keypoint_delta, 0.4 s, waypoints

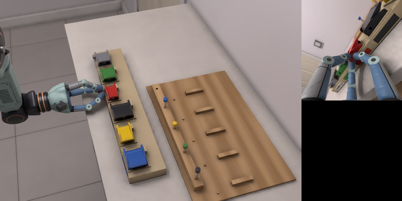R -160 750 748, 96 1 29, -1 100 0, 9, tips 0 -12 146, 11 6 147, -11 6 146. Base. Camera 794, 0 73 69, 100 0 0

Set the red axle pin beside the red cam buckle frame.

R501500500500492500500509500t500496500i504502500m498502500 B500500500
